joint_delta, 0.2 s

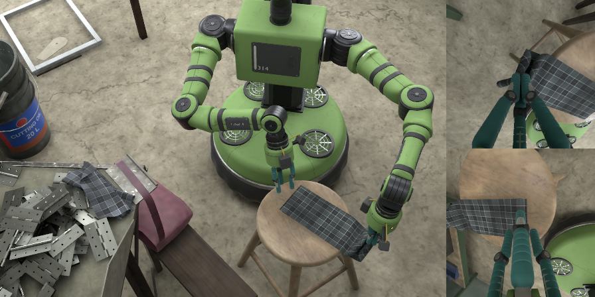R joints 78 8 -74 99 61 -92 85, 484 89 534, 34 20 -92, 3 -98 -20, 35. L joints 97 48 -103 63 101 -75 -137, 602 362 508, 16 -9 -98, 49 -86 16, 4. Torso joints 272. Camera 1305 186 1872, -56 -19 -81, -23 97 -7

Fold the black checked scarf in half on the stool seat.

R503397471338471568460496 L484496483471516530471497
